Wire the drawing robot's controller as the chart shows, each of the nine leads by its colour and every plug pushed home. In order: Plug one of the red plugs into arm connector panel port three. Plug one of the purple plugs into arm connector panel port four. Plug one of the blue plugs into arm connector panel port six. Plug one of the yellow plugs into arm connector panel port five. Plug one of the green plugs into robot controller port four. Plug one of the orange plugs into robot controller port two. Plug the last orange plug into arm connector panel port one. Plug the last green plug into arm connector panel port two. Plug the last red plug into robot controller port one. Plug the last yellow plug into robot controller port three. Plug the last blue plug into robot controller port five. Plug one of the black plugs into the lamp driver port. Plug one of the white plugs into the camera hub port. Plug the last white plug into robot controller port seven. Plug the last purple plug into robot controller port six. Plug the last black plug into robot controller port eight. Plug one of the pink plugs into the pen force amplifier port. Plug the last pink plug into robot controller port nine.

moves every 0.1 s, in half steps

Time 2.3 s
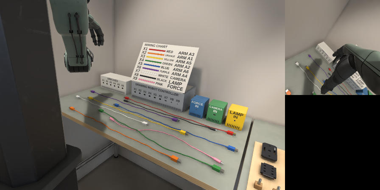C520 R425524518500600500536500593115t519487648i527625649m505626650r484626645e434533437

hold
R508500497
R516502495
hold
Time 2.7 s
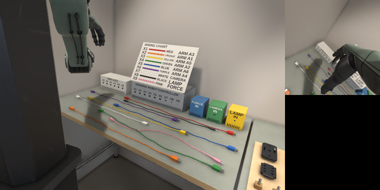C520 R427524518500600500536500593115t519487648i527625649m505626650r484626645e435534436

hold
hold
hold
hold
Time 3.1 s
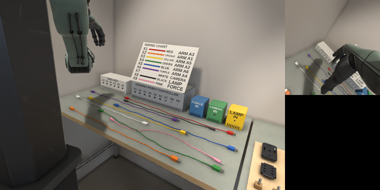C520 R426524518500600500536500593115t519487648i527625649m505626650r484626645e435534436

R518506500503504499500
R538514501505506498500
R560526501507510499500
R580534500509514500500
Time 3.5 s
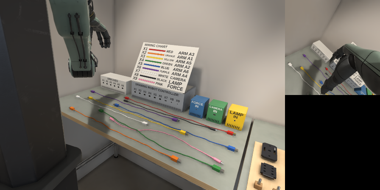C520 R436528518501600504541496591115t519487648i527625649m505626650r484626645e439538434

R598540495510516498500
R607544490513516497500
R610544485513518497500
R611542479512520495500
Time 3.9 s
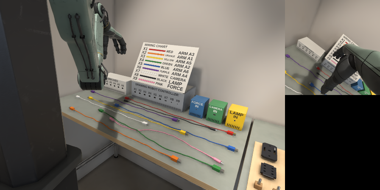C520 R460538516504599513553487584115t519487648i527625649m505626650r484626645e451548425

R611540470512520495500
R609538464513518495500
R608536457512518493500
R605532449512520493500
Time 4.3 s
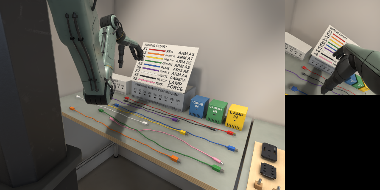C520 R485546507510597521564477574115t519487648i527625649m505626650r484626645e460558412

R602530443512520495500
R598528437512518493500
R594524431511518492500
R592520423511520492500
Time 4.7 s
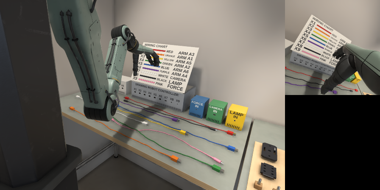C520 R507551493518594528572468562115t519487648i527625649m505626650r484626645e465565395

R585516417512520490500
R578514414512520490500
R570510416509518491500
R559508422508516493500
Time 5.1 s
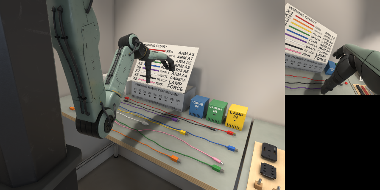C520 R525554474528590533577459548115t519487648i527625649m505626650r484626645e465570377

R543506439508514493500
R530502457505510494500
R515502478
hold
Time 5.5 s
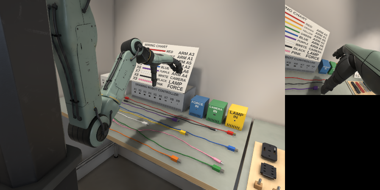C520 R530554466532588535579455542115t519487648i527625649m505626650r484626645e462571369

hold
hold
hold
B500500504
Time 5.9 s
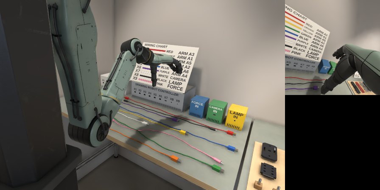C520 R530554466532588534578455542115t519487648i527625649m505626650r484626645e462571369

B500500510
B500500518
B500500525
R498498499 B500500531
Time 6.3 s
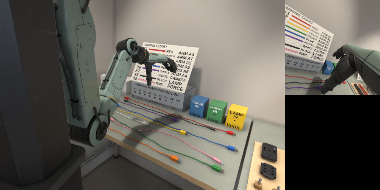C520 R522554471530588536576455547115t519487648i527625649m505626650r484626645e461571369

B500500537
R497500501 B500500543
B500500548
B500500553
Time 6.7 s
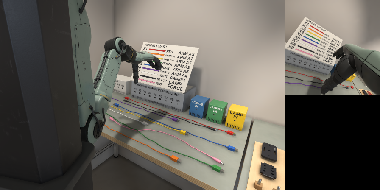C520 R503554480525588540569455557115t519487648i527625649m505626650r484626645e457571370

B500500557
B500500561
B500500563
B500500565
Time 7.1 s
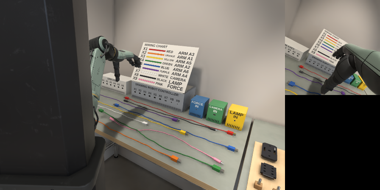C520 R476554487517588544556455569115t519487648i527625649m505626650r484626645e452571371

B500500566
B500500567
B500500566
B500500565
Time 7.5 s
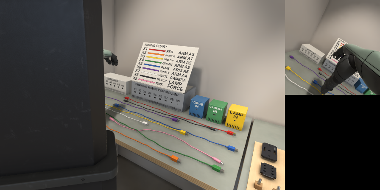C520 R446554489508588547541455579115t519487648i527625649m505626650r484626645e446571370

B500500563
B500500561
B500500557
B500500553
